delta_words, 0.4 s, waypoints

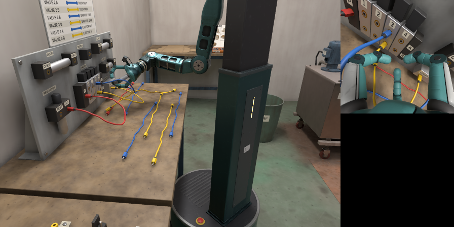R -301 345 1150, -90 41 -13, -12 5 99, 31, tips 0 -24 136, 21 12 137, -21 12 137. Base. Camera 1290, -1 42 91, 100 2 0

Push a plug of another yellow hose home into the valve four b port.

R up 29 tipaway 0 open 1t500498501i500500500m500500500 B500500500
